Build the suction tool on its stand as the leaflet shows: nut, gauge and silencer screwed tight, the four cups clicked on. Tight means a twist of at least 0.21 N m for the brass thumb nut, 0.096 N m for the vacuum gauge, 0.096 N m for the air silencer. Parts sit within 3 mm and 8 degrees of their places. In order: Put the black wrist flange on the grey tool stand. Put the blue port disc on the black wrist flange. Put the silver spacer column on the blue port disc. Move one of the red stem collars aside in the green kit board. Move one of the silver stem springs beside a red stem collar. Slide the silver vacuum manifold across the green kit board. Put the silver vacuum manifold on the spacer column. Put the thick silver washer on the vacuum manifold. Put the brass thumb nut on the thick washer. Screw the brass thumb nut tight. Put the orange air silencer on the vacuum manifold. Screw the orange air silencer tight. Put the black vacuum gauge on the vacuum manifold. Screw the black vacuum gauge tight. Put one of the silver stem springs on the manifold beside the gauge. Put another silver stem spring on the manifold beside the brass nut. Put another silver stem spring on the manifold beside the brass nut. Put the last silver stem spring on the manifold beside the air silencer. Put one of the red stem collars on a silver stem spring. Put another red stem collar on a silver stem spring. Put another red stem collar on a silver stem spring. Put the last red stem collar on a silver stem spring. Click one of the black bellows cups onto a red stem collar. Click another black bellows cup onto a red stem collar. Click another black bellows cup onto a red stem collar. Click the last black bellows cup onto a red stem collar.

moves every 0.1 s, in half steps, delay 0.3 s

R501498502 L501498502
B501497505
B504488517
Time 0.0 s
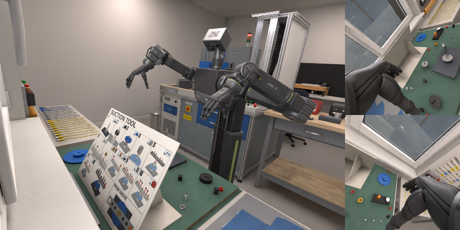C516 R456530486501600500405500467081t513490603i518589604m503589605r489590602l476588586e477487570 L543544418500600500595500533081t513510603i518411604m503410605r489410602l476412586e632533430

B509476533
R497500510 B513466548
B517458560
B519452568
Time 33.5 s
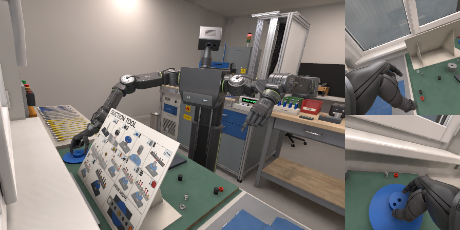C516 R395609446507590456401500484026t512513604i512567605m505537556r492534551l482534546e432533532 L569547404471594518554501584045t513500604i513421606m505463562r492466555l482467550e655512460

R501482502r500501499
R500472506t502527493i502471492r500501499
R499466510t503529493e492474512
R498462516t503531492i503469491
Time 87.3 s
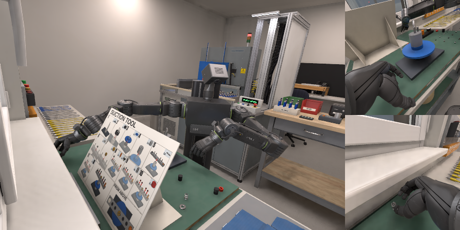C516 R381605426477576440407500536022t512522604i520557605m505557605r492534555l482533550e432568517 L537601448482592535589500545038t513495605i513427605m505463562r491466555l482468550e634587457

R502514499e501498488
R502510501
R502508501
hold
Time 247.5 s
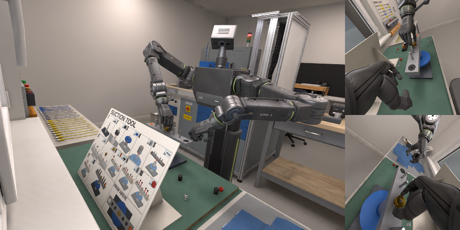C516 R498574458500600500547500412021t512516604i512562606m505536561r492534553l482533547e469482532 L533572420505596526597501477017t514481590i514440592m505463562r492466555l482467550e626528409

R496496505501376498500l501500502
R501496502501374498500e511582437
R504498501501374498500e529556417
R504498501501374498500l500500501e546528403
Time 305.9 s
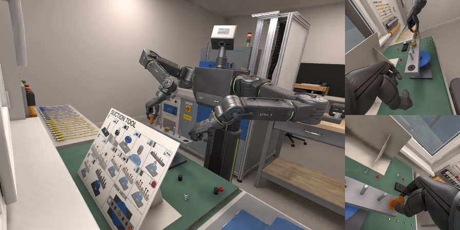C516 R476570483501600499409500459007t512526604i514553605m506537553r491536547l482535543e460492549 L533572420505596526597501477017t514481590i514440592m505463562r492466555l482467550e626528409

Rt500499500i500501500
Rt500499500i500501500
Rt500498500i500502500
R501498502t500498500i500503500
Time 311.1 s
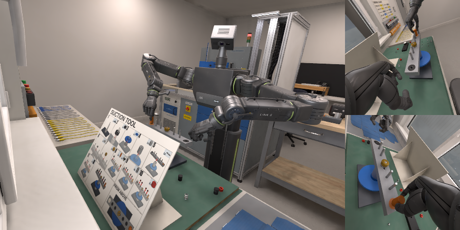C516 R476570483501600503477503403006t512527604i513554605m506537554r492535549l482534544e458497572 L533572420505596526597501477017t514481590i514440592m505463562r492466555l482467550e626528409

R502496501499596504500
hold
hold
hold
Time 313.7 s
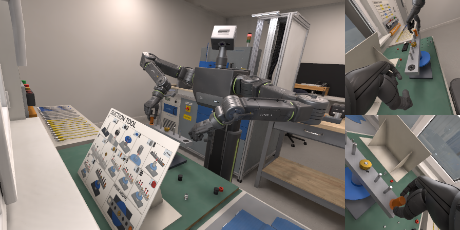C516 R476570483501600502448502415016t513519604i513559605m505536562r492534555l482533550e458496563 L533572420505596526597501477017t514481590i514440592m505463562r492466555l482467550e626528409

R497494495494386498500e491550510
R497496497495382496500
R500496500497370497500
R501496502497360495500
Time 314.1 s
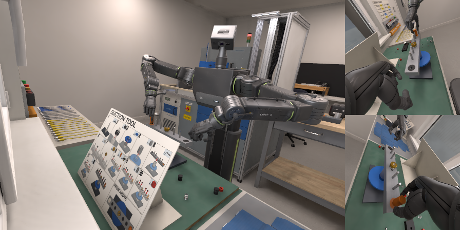C516 R476570483500600503517503402016t513519604i513559605m505536562r492534555l482533550e458499573 L533572420505596526597501477017t514481590i514440592m505463562r492466555l482467550e626528409

R504496501497356495500e490534408
R504498499499354496500e496516385
R504498499499354498500e508478374
R504496501501382498500e514464390
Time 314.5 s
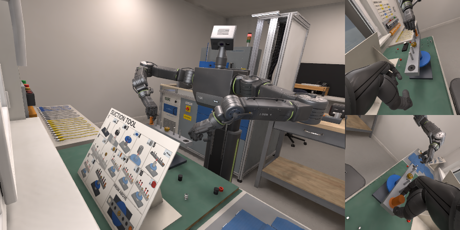C516 R475570482498600502578502437016t513519604i513559605m505536562r492534555l482533550e455510569 L532572420505596526597501477017t514481590i514440592m505463562r492466555l482467550e626528409

R501496502501426498500
R501496502
R501498504502490501500
hold
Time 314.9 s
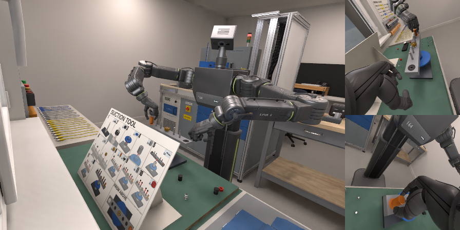C516 R476570482500600500600500508016t513519604i513559605m505536562r492534555l482533550e455509551 L533572420505596526597501477017t514481590i514440592m505463562r492466555l482467550e626528409

hold
R501500502t500503500i500497500e502492492
R502502501t500504500i500495500e503492490
Rt500504500e503492490
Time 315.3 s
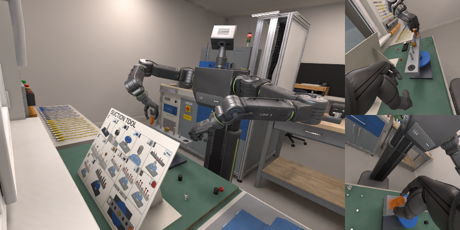C516 R476570482500600500599500516016t513519604i513559605m505536562r492534555l482533550e456507547 L533572420505596526597501477017t514481590i514440592m505463562r492466555l482467550e626528410

R501502502500508500500t500504500i500495500
R501500502499546502500t500503500i500495500
R501500504499590502500t500503500i500500499e493490571
R499500504500624500500t500499500i500498499
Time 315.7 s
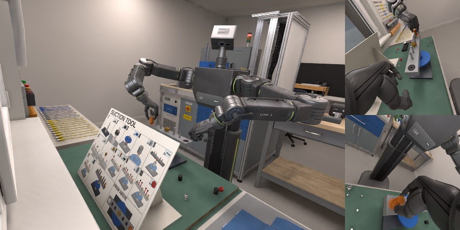C516 R476570482500600501599500516011t513523604i513556605m506536562r492534555l482533550e457506546 L533572420505596526597501477017t514481590i514440592m505463562r492466555l482467550e626528410

R498500506498640499500t501504499i501493498m500500499
R499498504498644499500t501509497i502488497m500500497r500500498l500500498e505482603
R499498502498644499500t501511497i502486496e509476588
R500496500496632499500m500500497r500500497l501500498
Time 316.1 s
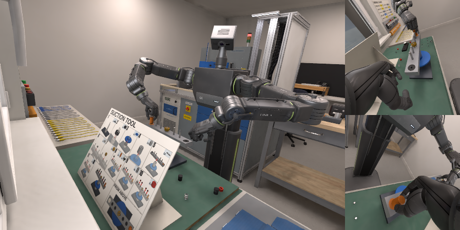C516 R476570482499600502595502468009t513524604i513555605m505537563r492534555l482533550e456504555 L533572420505596526597501477017t514481590i514440592m505463562r492466555l482467550e626528409

R501496502496618499500t501508498m500500497l501501498e516452531
R503498503496606499500r500500498e510470524
R503498503496608499500m500500497r500500498l500500498e499518518
R501498502496614499500r500500498l500500498
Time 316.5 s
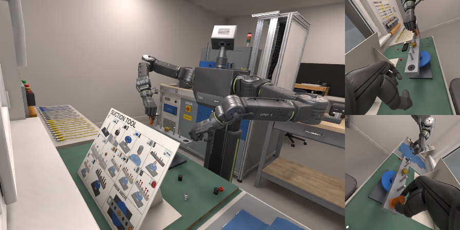C516 R476571482499600503544503410006t513526604i513553605m506537559r492534552l482533548e457500569 L533572420505596526597501477017t514481590i514440592m505463562r492466555l482467550e626528409

R499496502496626501500
R499496502495636503500m500500498r500500498l500500498
R502496501497642503500e496490393
R502496501497644503500e514450359
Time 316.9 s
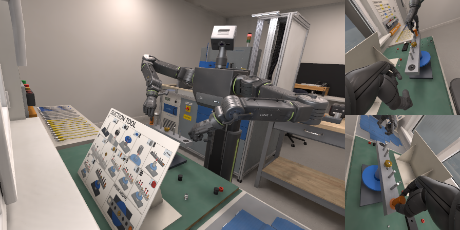C516 R476571483501600503493503400006t512526604i513553605m506537556r492534550l482533546e458499572 L533572420505596526597501477017t514481590i514440592m505463562r492466555l482467550e626528409

R502496501499614504500m500501498r499501499l500501499e523436371
R499496502498570506500
hold
hold
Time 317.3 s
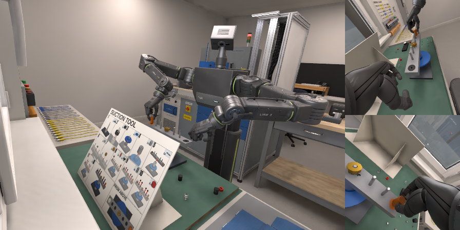C516 R476571483503600501425503433006t512526604i513553605m506537554r492534549l482533544e457499559 L532572420505596526597501477017t514481590i514440592m505463562r492466555l482467550e626528409

Rt503510497i502489497r500501499l500501499
hold
Rt502507498i501493498
Rt500502499i500498499r500500501l500499501
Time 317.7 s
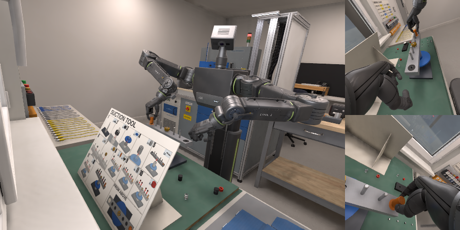C516 R476570483501600499409500459007t512525604i513552605m506538553r491535548l482534543e459494549 L533572420505596526597501477017t514481590i514440592m505463562r492466555l482467550e626528409

Rt500499500i500501500r500499501l500499501
Rt500499500i500501500
R501498502t500498500i500502500
Rt500498500i500503500
Rt500496500i500504500
Rm500499503r500500502l501499502
Ri500503500m500499506r500499503l501498502
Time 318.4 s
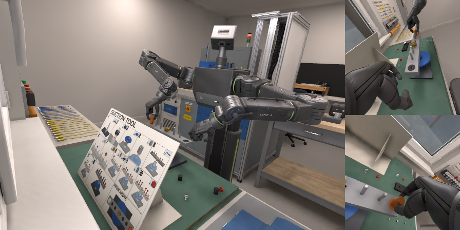C516 R476570483500600499409500459011t512523604i513555605m506538553r492534548l481534543e459493549 L533572420505596526597501477017t514481590i514440592m505463562r492466555l482467550e626528409

Rt501499500m500498506l501499504
Rm500500505r500501504
Rm499500504r500501503l500500502
R501498502500486500500r500501503l500500501e502492509
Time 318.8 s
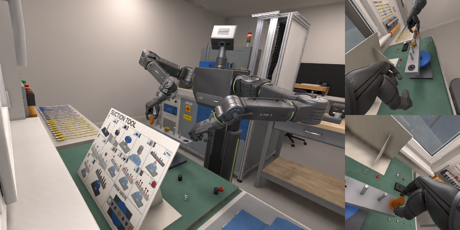C516 R476570483500600500409500459015t512520604i513558605m506537556r492534550l482533545e459493549 L533572420505596526597501477017t514481590i514440592m505463562r492466555l482467550e626528409

R501500502500446500500r500500502l500500501e497490547
R501500502501402498500l500500501e488516596
R501500504501372498500l500500501e480554633
R500498506498360499500r500499501l500500502e487562631
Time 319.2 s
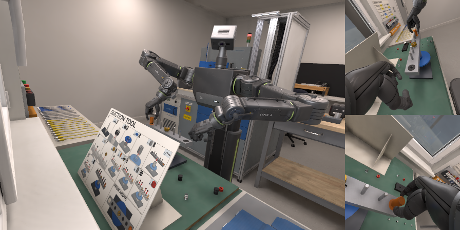C516 R476570483500600500410500456016t513519604i513560605m505536561r492534554l482533548e459493549 L533572420505596526597501477017t514481590i514440592m505463562r492466555l482467550e626528409

R496498505498364499500m500500501e495550602
R497498503496370499500
R498496499496378499500e501512534
R497494495494384498500e494536513
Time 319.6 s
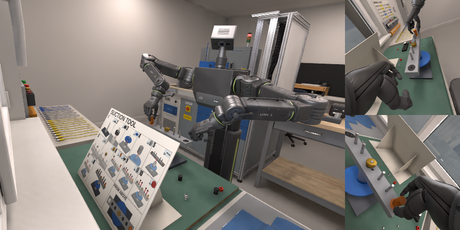C516 R476571483501600502459503409016t513519604i513560605m505536562r492534555l482533550e457498566 L533572420505596526597501477017t514481590i514440592m505463562r492466555l482467550e626528409

R499496498494384498500
R498496499497376497500
R501496502497366495500
R504496499497358495500
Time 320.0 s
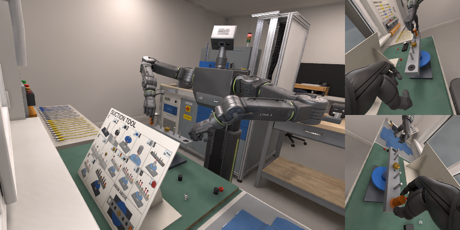C516 R476571483499600503526503404016t513519604i513560605m505536562r492533556l482533550e457502574 L533572420505596526597501477017t514481590i514440592m505463562r492466555l482467550e626528409

R507496498497354495500e494524395
R507498498499352496500e502498378
R504496501501366498500e513464379
R502496501501408498500
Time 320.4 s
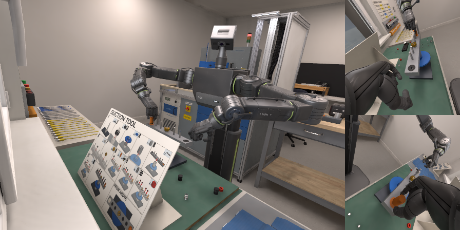C516 R476571483499600501585502447016t513519604i513560605m505536562r492533556l482533550e455511567 L532572420505596526597501477017t514481590i514440592m505463562r492466555l482467550e626528409

hold
hold
hold
hold
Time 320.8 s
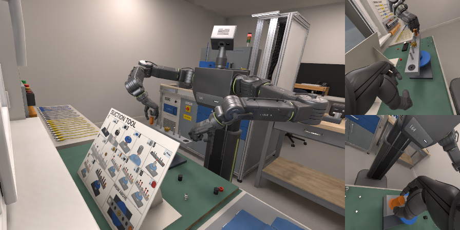C516 R476570482500600500599500512016t513519604i513560605m505536562r492533556l482533550e456509549 L533572420505596526597501477017t514481590i514440592m505463562r492466555l482467550e626528409

hold
hold
Rt500503500i500496500e502494494
Rt500504500i500495500
R503498505e503486490
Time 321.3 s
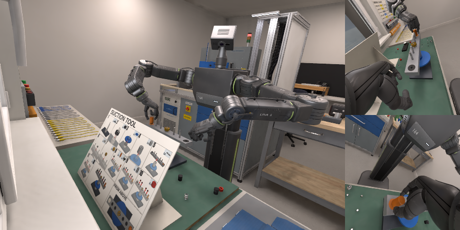C516 R476570482500600500599500516016t513519604i513560605m505536562r492533556l482533550e456508547 L533572420505596526597501477017t514481590i514440592m505463562r492466555l482467550e626528409

R503498503t500503500i500495500
Rt500503500i500495500
R501500502
Rt500501500i500497499
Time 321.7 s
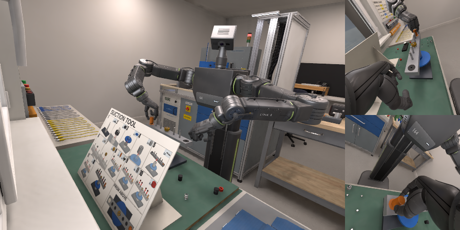C516 R476570482500600501599500515010t513523604i513556605m505536562r492533556l482533550e456507547 L533572420505596526597501477017t514481590i514440592m505463562r492466555l482467550e626528409

Rt500505499i500493498m500500499r500500499l501500499
R501500502500512500500t500509497i501489496m500500497r500500497l501500498
R499500502500554500500t501511497i502488496
R499500502499596502500t501512497i502487496m500500497l501500498e493488577
R499498504499628502500i502488496m500500497r500500498l501500498
R497498503500642500500r500500498
